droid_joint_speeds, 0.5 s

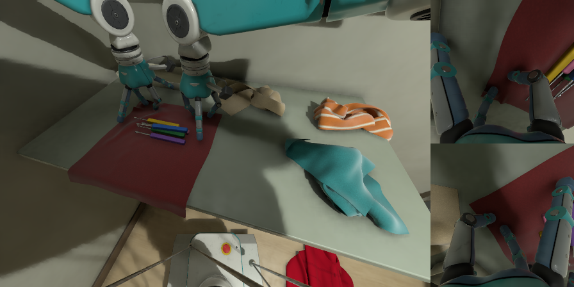R joints 71 0 -76 48 70 -76 -30, 470 41 781, 0 -1 -100, -4 100 -1, 14, tips 0 -24 122, 95 0 110, 0 3 121, -94 0 110. L joints 84 34 -113 71 -76 50 -74, 516 199 781, 0 0 -100, -55 -84 0, 28, tips 0 21 121, 96 0 108, 0 -20 121, -96 0 109. Torso joints 469. Base. Head 0 52. Camera 151 -1 1055, 61 0 -79, 0 -100 0

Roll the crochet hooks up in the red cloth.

[0.00, 0.00, 0.00, 0.00, 0.00, 0.00, 0.00, 0.71, 0.000, -0.001, 0.000, 0.000, 0.000, 0.000, 0.000, 0.008, -0.001, 0.000, 0.000, 0.000, 0.00, 0.00, 0.00, 0.00, 0.00, 0.00, 0.00, 0.65, 0.000, 0.000, 0.000, 0.000, 0.000, 0.000, 0.000, -0.008, 0.002, 0.000, 0.000, 0.000, 0.000, 0.000, 0.000, 0.000, 0.00, 0.00]
